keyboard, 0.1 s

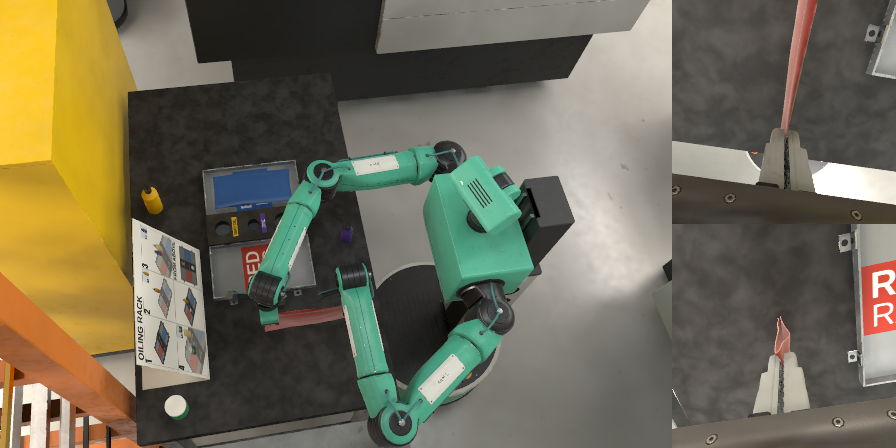R -92 1676 572, 0 100 0, -15 0 99, 2. L 126 1680 607, 0 100 0, -15 0 99, 2. Base. Camera 1842, 5 89 46, 100 -6 0

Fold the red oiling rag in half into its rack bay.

R> a16 w14 x2 L> a15 r1 w16 x1
